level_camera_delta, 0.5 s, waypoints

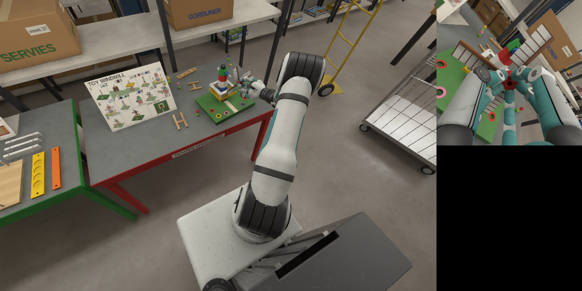R 130 651 840, -66 18 73, 75 12 65, 21, tips 0 -18 147, 17 -5 146, 11 15 148, -11 16 147, -17 -5 146. Base. Camera 888, 0 83 55, 100 0 0

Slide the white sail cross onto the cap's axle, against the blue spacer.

R480497504513511516479t500514492i483505490m487483487r511484490l518506489 B500500500
